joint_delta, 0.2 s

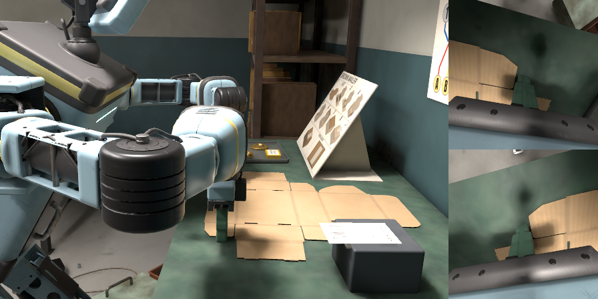R joints 120 44 -90 122 -91 90 -99, 426 -167 872, 0 0 -100, 5 100 0, 0. L joints 114 48 -84 119 86 -93 68, 445 197 872, 1 0 -100, 5 100 0, 0. Torso joints 356. Base. Camera 422 -941 1253, 1 97 -26, 100 0 1

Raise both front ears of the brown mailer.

R499484500493500501509500 L499486499497499499511501 B500500500
